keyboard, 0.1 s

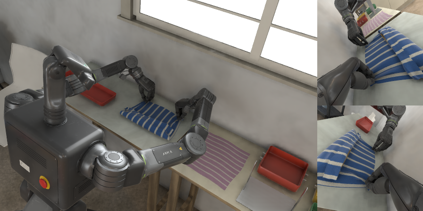R 174 962 1068, -3 100 3, -69 -5 72, 0, tips 14 45 124, 22 49 125, 4 46 124, -13 47 122, -28 49 109. L -1 961 1195, 3 100 -2, -90 4 44, 0, tips 14 -40 125, 22 -51 126, 4 -51 126, -12 -47 122, -28 -49 109. Base. Camera 1757, 4 64 77, 100 -7 0

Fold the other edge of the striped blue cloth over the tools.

-
